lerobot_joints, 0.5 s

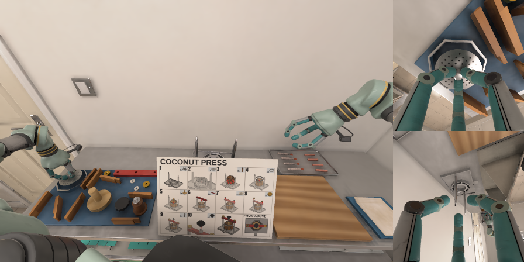R joints 92 24 -76 47 -101 106 21, 653 -122 284, -1 56 -83, -87 41 29, 36, tips 0 -26 147, 22 13 147, -22 13 147. L joints 104 93 -129 57 -99 81 -139, 244 768 62, 0 0 -100, 21 -98 0, 10, tips 0 13 146, 12 -6 147, -11 -7 147. Torso joints 439. Base. Head 24 36. Camera 106 40 639, 73 33 -60, 41 -91 0
{"right_j1.pos": 91.6, "right_j2.pos": 23.7, "right_j3.pos": -76.1, "right_j4.pos": 47.3, "right_j5.pos": -100.9, "right_j6.pos": 106.0, "right_j7.pos": 21.4, "right_grip.pos": 25, "right_thumb_x.pos": 0.0, "right_thumb_y.pos": -26.0, "right_thumb_z.pos": 146.7, "right_index_x.pos": 22.5, "right_index_y.pos": 12.5, "right_index_z.pos": 146.6, "right_middle_x.pos": -22.2, "right_middle_y.pos": 12.8, "right_middle_z.pos": 146.6, "left_j1.pos": 104.0, "left_j2.pos": 92.6, "left_j3.pos": -129.4, "left_j4.pos": 57.0, "left_j5.pos": -99.0, "left_j6.pos": 80.9, "left_j7.pos": -139.2, "left_grip.pos": 7, "left_thumb_x.pos": 0.0, "left_thumb_y.pos": 13.0, "left_thumb_z.pos": 146.3, "left_index_x.pos": 11.7, "left_index_y.pos": -6.5, "left_index_z.pos": 146.8, "left_middle_x.pos": -11.1, "left_middle_y.pos": -6.6, "left_middle_z.pos": 146.6, "t1.pos": 438.6, "forward.pos": 0.0, "left.pos": 0.0, "turn_left.pos": 0.0, "pan.pos": 24.5, "tilt.pos": 36.2}

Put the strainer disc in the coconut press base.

{"right_j1.pos": 91.5, "right_j2.pos": 23.5, "right_j3.pos": -76.2, "right_j4.pos": 47.0, "right_j5.pos": -100.9, "right_j6.pos": 106.0, "right_j7.pos": 21.2, "right_grip.pos": 25, "right_thumb_x.pos": 0.0, "right_thumb_y.pos": -26.0, "right_thumb_z.pos": 146.7, "right_index_x.pos": 22.9, "right_index_y.pos": 12.6, "right_index_z.pos": 146.7, "right_middle_x.pos": -22.7, "right_middle_y.pos": 12.9, "right_middle_z.pos": 146.7, "left_j1.pos": 103.7, "left_j2.pos": 95.2, "left_j3.pos": -107.6, "left_j4.pos": 81.4, "left_j5.pos": -123.0, "left_j6.pos": 103.7, "left_j7.pos": -124.6, "left_grip.pos": 0, "left_thumb_x.pos": 0.0, "left_thumb_y.pos": -0.1, "left_thumb_z.pos": 139.2, "left_index_x.pos": -6.4, "left_index_y.pos": 3.4, "left_index_z.pos": 135.8, "left_middle_x.pos": 6.0, "left_middle_y.pos": 3.4, "left_middle_z.pos": 135.6, "t1.pos": 439.7, "forward.pos": 0.1, "left.pos": -0.1, "turn_left.pos": 0.0, "pan.pos": 24.5, "tilt.pos": 36.2}
